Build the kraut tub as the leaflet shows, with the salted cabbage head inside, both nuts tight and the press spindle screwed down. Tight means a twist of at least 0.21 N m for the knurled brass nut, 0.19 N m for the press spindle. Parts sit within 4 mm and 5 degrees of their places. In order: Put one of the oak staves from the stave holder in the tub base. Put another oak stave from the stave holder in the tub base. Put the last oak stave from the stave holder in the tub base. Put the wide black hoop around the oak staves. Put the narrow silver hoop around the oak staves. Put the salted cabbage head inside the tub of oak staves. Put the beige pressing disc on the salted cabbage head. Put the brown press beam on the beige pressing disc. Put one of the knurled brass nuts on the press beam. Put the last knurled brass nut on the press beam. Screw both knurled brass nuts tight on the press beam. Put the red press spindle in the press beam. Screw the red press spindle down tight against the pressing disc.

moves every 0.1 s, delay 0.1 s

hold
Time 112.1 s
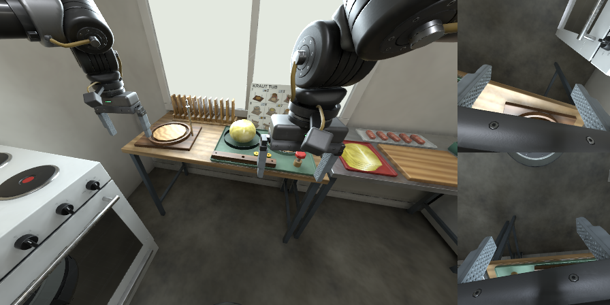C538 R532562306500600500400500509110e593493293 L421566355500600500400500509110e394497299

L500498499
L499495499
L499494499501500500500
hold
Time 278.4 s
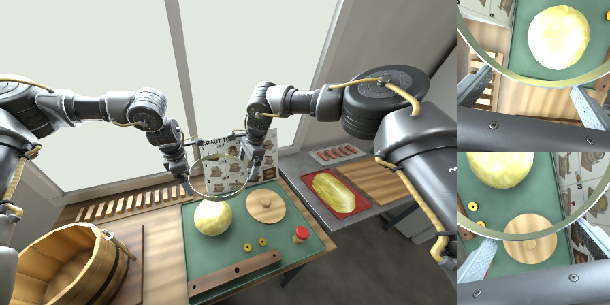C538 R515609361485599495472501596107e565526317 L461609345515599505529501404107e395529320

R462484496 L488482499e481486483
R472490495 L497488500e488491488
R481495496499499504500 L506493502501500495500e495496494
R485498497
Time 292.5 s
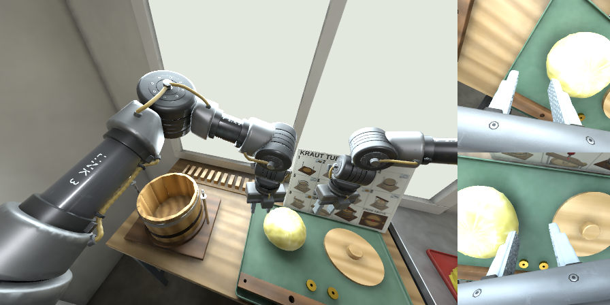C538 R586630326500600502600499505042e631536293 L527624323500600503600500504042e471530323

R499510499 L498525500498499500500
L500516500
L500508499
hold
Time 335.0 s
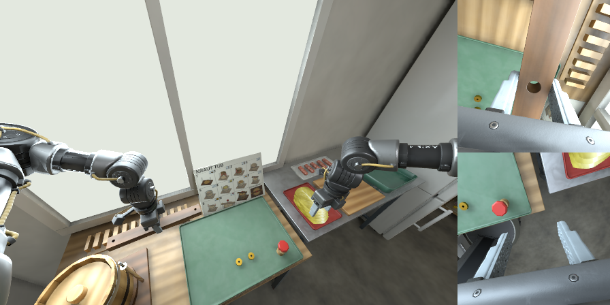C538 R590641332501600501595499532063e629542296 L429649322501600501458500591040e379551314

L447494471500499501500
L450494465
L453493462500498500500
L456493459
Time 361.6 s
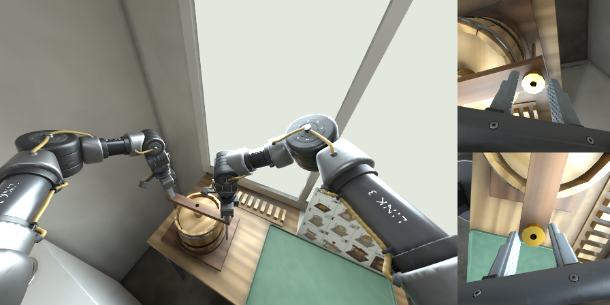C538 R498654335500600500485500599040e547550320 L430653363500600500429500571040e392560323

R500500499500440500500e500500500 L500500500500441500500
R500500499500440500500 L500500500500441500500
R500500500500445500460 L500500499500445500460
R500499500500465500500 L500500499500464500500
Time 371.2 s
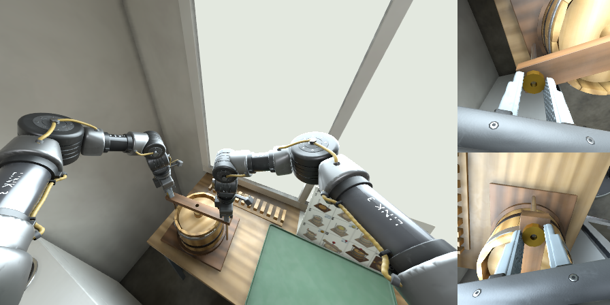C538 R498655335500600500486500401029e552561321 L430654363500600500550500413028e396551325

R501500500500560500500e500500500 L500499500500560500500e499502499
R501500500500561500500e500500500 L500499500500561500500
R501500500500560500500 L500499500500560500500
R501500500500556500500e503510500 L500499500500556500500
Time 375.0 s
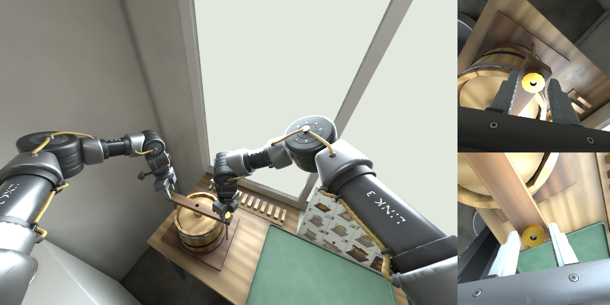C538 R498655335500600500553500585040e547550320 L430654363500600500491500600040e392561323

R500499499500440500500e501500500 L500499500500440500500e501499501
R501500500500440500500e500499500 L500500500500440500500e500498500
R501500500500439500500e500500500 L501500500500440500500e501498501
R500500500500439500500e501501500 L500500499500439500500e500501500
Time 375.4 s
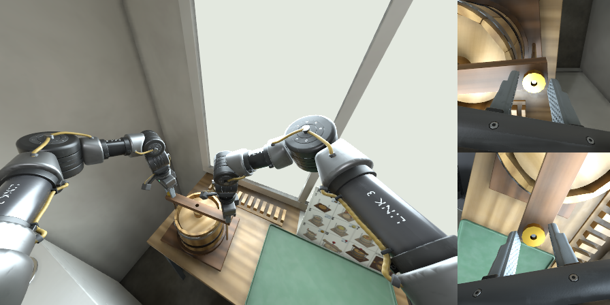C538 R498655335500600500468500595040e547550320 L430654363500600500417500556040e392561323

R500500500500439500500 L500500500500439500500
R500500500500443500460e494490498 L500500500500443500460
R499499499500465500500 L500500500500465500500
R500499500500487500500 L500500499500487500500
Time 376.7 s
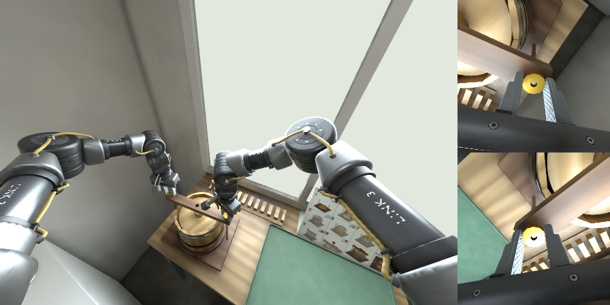C538 R498655335500600500441500581029e548552320 L430655363500600500404500528028e392561323

R500500500500561500500 L500500500500561500500
R500500500500561501500 L500500500500561500500
R501500500500560500500 L500500500500560500500e505488502
R501500500500561500500e503506500 L500500500500561500500
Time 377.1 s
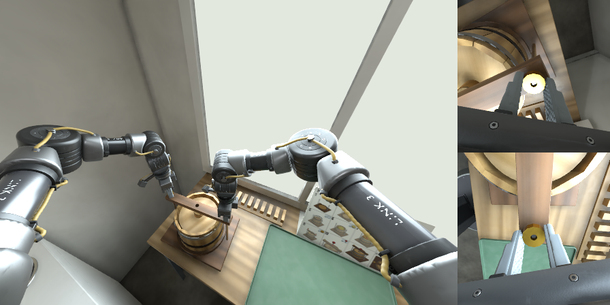C538 R498655335500600500525500597029e551559321 L430655363500600500462500592028e393557324

R501500500500561500500e500497500 L500500500500561500500
R501500500500560500500 L500499500500560500500
R501500500500561500500e500501500 L500499500500561500500e501496500
R501500500500561500500e500500500 L500499500500561500500
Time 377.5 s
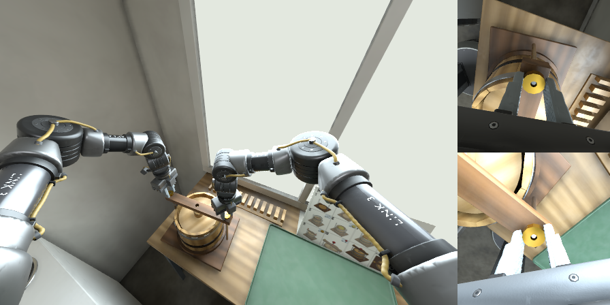C538 R498654336500600500591500541028e552561321 L430654363500600500548500588028e396551325

R501500500500560500500e500499500 L500499500500560500500e500500500
R500500500500560500500e498497500 L501499500500560500500
R500500500500560500500e499499500 L501499500500560500500e500500500
R500500500500560500500e499501500 L501499500500560500500e497503499
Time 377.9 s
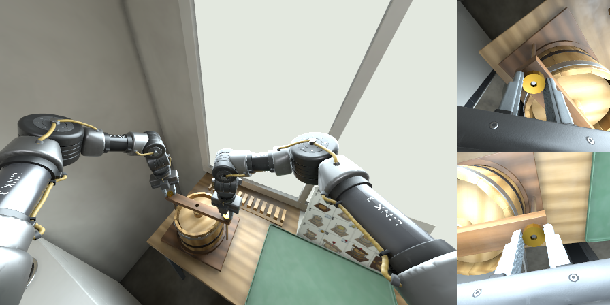C538 R498655335500600500589500454028e552561321 L430655363500600499598500517028e397551325

R500500500500561500500e499499500 L501499500500561500500
R500500500500560500500e499500500 L501499500500560500500e500500500
R500500500500560500500e499500500 L501499500500560500500
R500500500500561500500e499501500 L501499500500561500500e498501499
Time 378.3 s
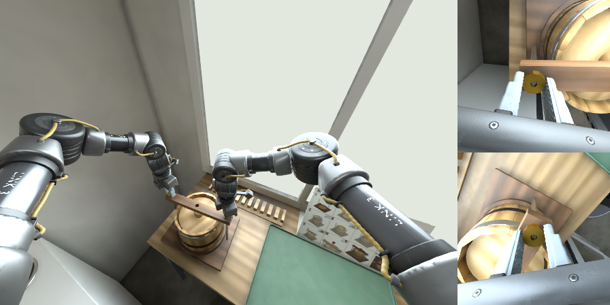C538 R498655335500600500521500402028e552561321 L430655363500600500576500435028e397551325

R500500500500560500500e499501500 L501499500500561500500e497503499
R500500500500560500500e499499500 L500499500500560500500
R500500500500561500500 L501500500500561499500
R500500500500561500500e502511500 L501500500500561500500
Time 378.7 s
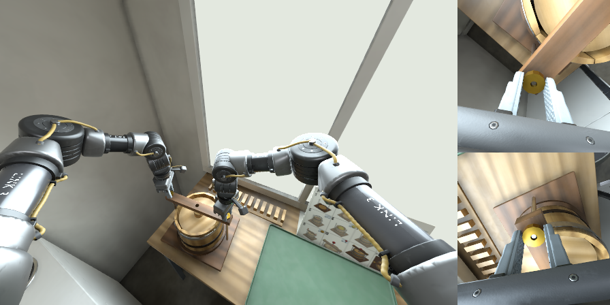C538 R498655335500600500437500423028e552561321 L430655363499600500496500400028e397551325

R500500501500557500500 L501499500500557500500
R500500501500536500500 L501499500500536500500
hold
hold
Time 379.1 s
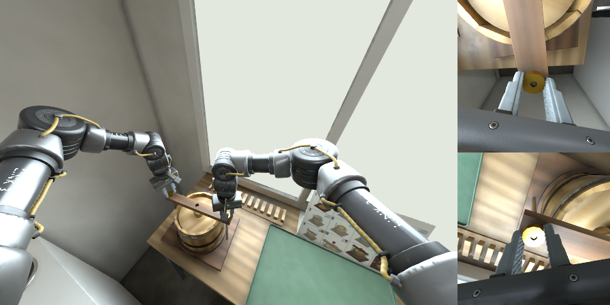C538 R498655335500600499401500486028e553566321 L430655363500600500429500429028e398547325

hold
R500500500500500500500
hold
hold
hold
R500500500500500500500
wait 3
R500500500500500500515 L501499500500500500515
R500500500500500500512 L501499500500500500512
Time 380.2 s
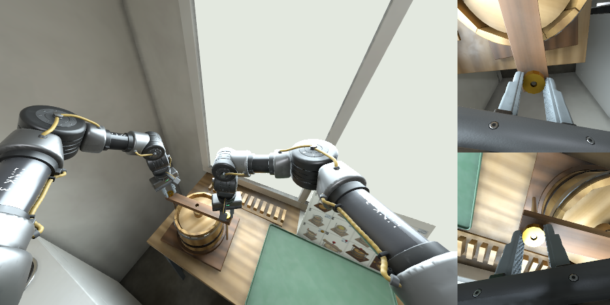C538 R498655335500600499401500489028e553566321 L430655363500600500428500431028e399547325

hold
hold
R501500499500494500500 L499500499500494500500
R500500500501474500500e500490500 L499500499500475500500
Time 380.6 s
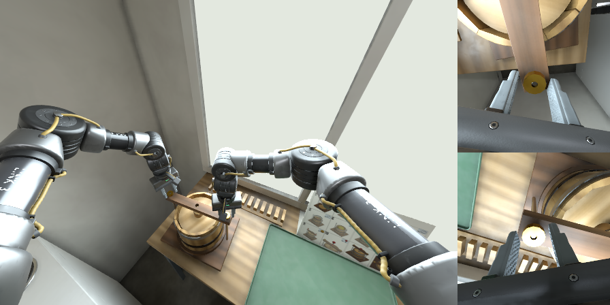C538 R498655335500600499401500488040e553566321 L430654363500600500428500430040e398547325

R500500500501455500500e494479501 L499500500500456500500
R500499500500446500500 L499500500500447500500
R500499499499445500500 L499500499500445500500
R500500500500445500500 L500500500500445500500
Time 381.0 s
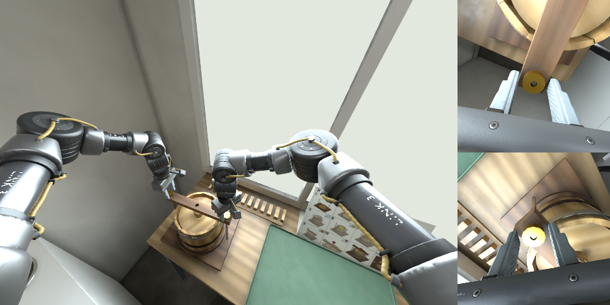C538 R498655335500600500428500430040e551559321 L430654363500600500484500401040e396550325

R501500500500444500500 L501500500500444500500
R501499500500444500500 L500500500500444500500
R500499500500444500500e494484499 L500500500500445500500
R500499500500444500500 L500500499500445500500
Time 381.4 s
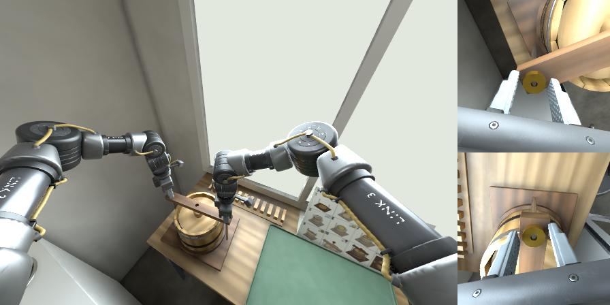C538 R498655335500600500503500400040e549554320 L429654363500600500562500421040e394555324

R500500500500445500500e496490499 L500500500500446500500
R500500499500445500500e500499500 L500500499500446500500
R500500500500445500500e500502500 L500500500500445500500
R500500500500445500500e500500500 L501500500500445500500
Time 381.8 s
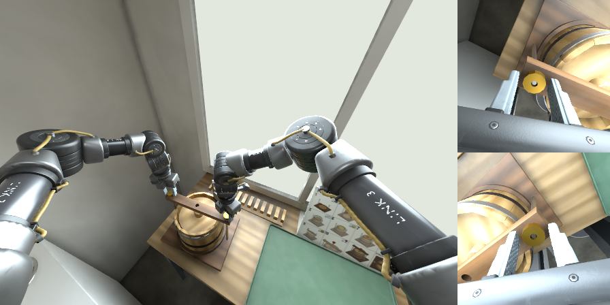C538 R498655335500600500575500434040e547550320 L430654363500600500600500490040e393559323

R500500500500445500500e500499500 L501500500500445500500e501500501
R500500499500445500500e500501500 L500500499500445500500
R500500499500445500500e500500500 L500499500500446500500e500500500
R501500500500444500500e501500500 L500500499499445500500e501499500
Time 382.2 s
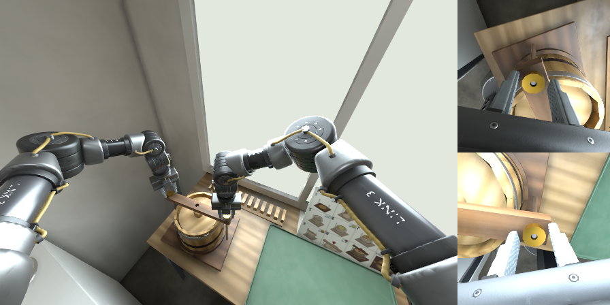C538 R498655335500600500600500509040e547551320 L430654363500600500576500566040e392561323

R501499500500444500500e501502500 L501499500500445500500
R500500500500444500500e501500500 L500500500500445500500e500500500
R500500500500449500460e500501500 L500501499500450500460
R500500500500470500500 L500499500500470500500
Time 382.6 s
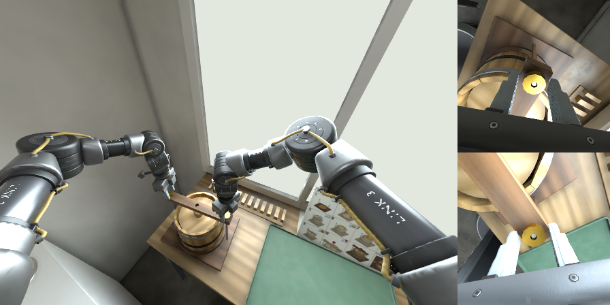C538 R498655335500600500561500579040e547551320 L430654363500600500505500600040e391561322

R500500500500489500500
R500500499 L500499500499498500500
R500500499500505500500 L500499500499504500500
R500500500500524500500 L500499499500523500500e502492502
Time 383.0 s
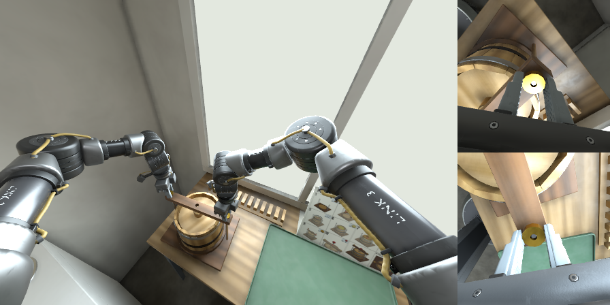C538 R498655335500600500546500589029e547551320 L430654363501600500487500599029e391562322

R500500500500542500500 L500499499500541500500
R500500500500550500500 L500500499500549500500
R500500500500552500500 L500500500500550500500
R500500500500553500500 L500499500500550500500
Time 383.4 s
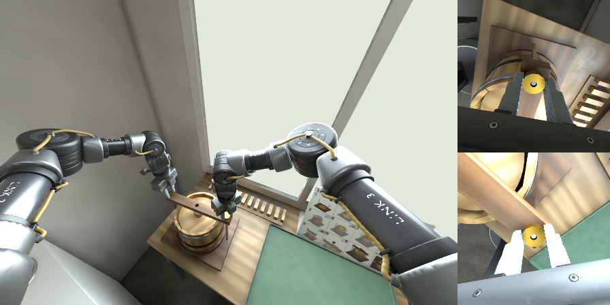C538 R498655335500600500583500555029e549555320 L430655363501600500536500593029e392559323

R500500500500552500500 L500499499500550500500e504489502
R500500500500552500500 L500499500501551500500
R500500500500547500500e501503500 L500499500501545500500
R500500500500528500500 L500499500500527500500
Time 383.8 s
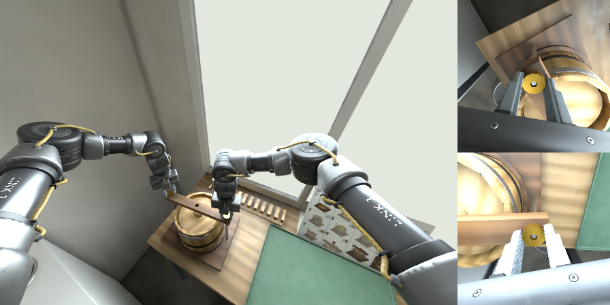C538 R498655335500600500596500473029e551562321 L430655363500600500593500537029e394555324

R500500500500510500500 L500499500500510500500
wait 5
L500498500
hold
hold
R500500500500512500500 L500498500500511500500
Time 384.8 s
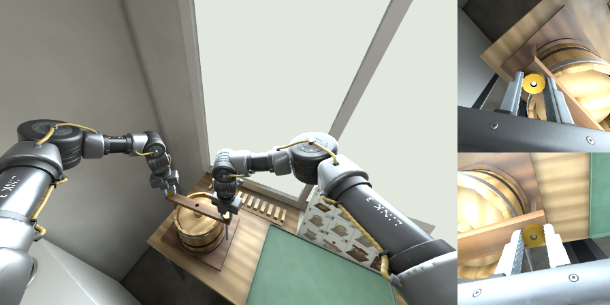C538 R498655335500600500590500457029e551561321 L430655363500600500598500521029e395554324

R500500500500523500500e501504500 L500498500500523500500
R500500500500528500500e500501500 L500498500500529500500
R500500500500528500500e499496500 L500498500500528500500
R500500500500529500500 L500498500500528500500
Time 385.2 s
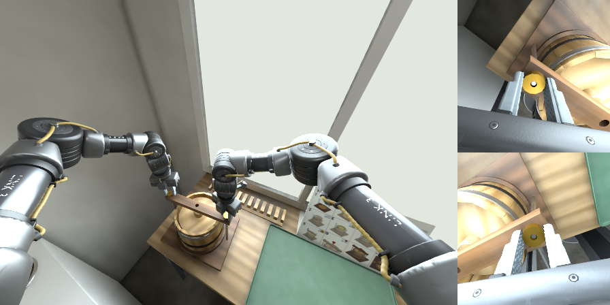C538 R498655335500600500576500435029e552562321 L430655363500600500600500495029e395553324

R500500500500529500500 L500498500500528500500
R500500500500528500500e500498500 L500498500500528500500e499499500
R500500500500527500500 L500498500500527500500
R500500499500498500500e500501500 L500500500500498500500e500499500
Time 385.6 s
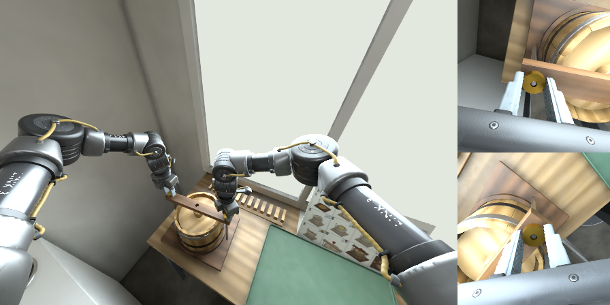C538 R498655335500600500543500410029e552562321 L430655363500600500589500455029e396551325

Re501502500
hold
hold
hold
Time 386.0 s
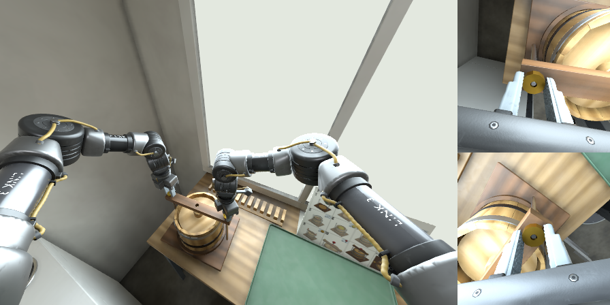C538 R498655335500600500544500410029e552562321 L430655363500600500590500456028e396551325

L500500499500511500500
L500500499500522500500e500500500
L500500499500528500500e500501500
L500500500500493500500e500500500
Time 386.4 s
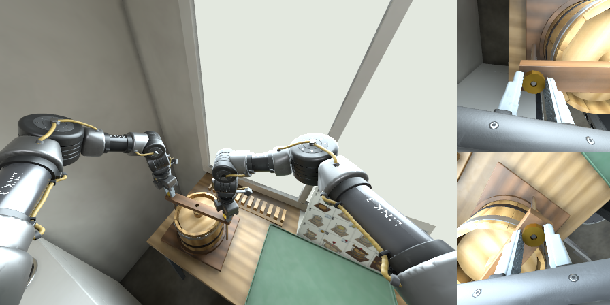C538 R498655335500600500544500410029e552562321 L430655363500600500580500440029e396551325

hold
hold
hold
hold
R500500500500502500500 L500500500500502500500
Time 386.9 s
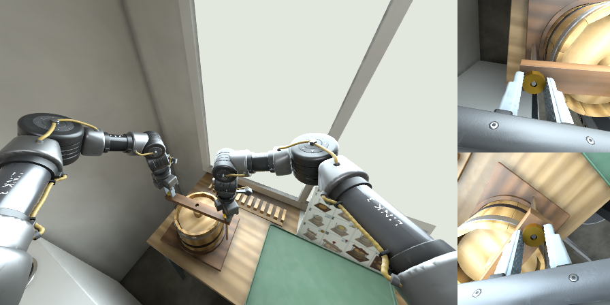C538 R498655335500600500544500410029e552562321 L430654363500600500586500449028e396551325

R500500500500505500500 L500500500500504500500
R500500500500506500500 L500500500500506500500
R500500500500506500515e499496500 L500500500500507500516
hold
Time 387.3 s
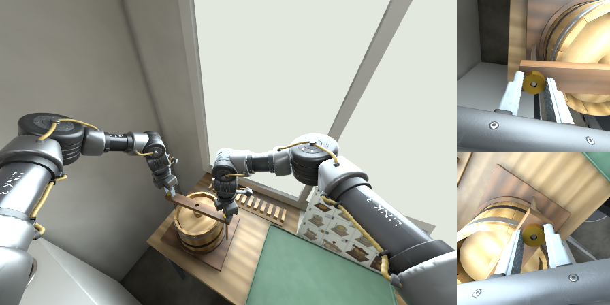C538 R498655335500600500539500408029e552562321 L430655363500600500584500446029e396551325

hold
hold
R500498500 L501499500
R501492500 L501495499
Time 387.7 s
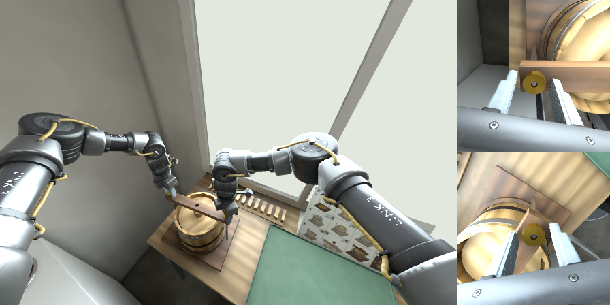C538 R498655335500600500537500407044e552561321 L430655363500600500582500443044e397551325

R501485500 L501489499
R502474499e503473501 L500482498
R505468495500500500522e506468500 L500478495500501500500
R514477488500499500500e517477501 L499483487500502500500
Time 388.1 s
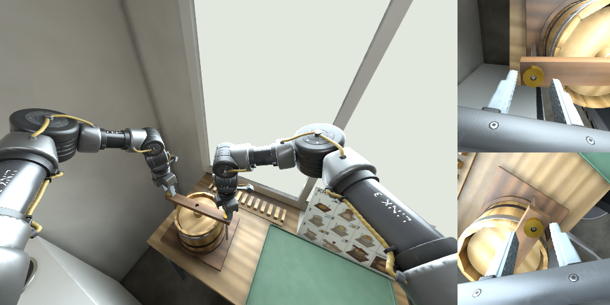C538 R499647335500600500537500407044e553556321 L430649363500600500582500443044e396548324

R524492480500498500500 L498490477500503500500
R534505473500497500500 L498496471500504500500
R542515467499496500500 L498499469500504500500
R545518465499496500500 L498499476500503500500
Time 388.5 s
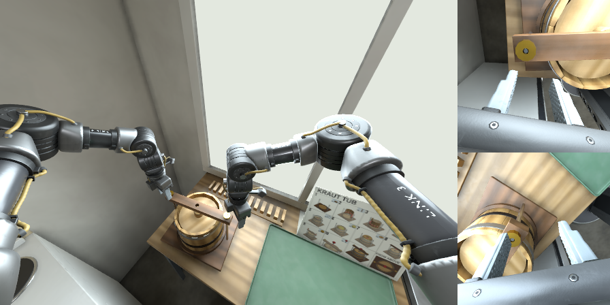C538 R510645326500600500540500408066e563550322 L429646353500600500579500439044e390544321

R546519464500496500500 L499499485500502500500
R546520463500496500500 L500500493
R546521464499496500500e536514493
R546521463499496499500e535515492 L500500500
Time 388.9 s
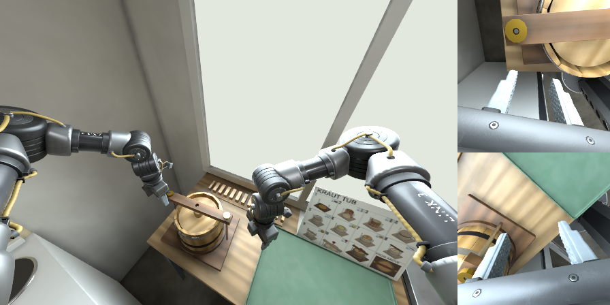C538 R530653310499600500546501411066e581557321 L428645348500600500577500437044e386544318

R544519463500496499500e535517491
R545519463500496500500
R546519463500496500500 L500500499
R547520462499496500500
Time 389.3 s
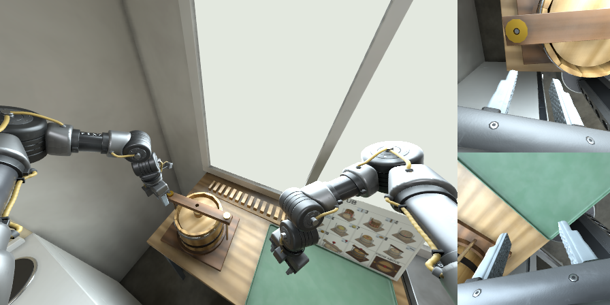C538 R549662295499600500551501414066e598564316 L428646347500600500578500437044e386544318

R546519462499496500500
R546519463500496499500
R546519463500496499500
R545519462500496500500
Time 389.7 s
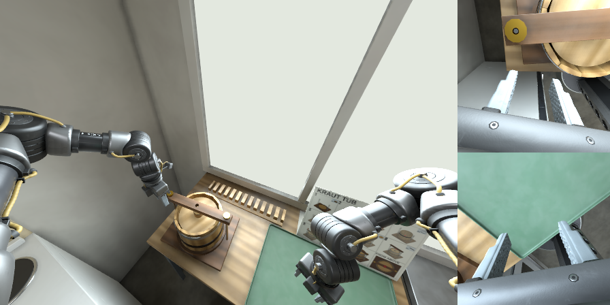C538 R569670279500600500556500417066e617575304 L428646347500600500577500437044e385544318

R544519462500496500500e561522430
R546519462500496500500e560514417
R547519463500496500500e555501410
R546518464501496500500e544490409
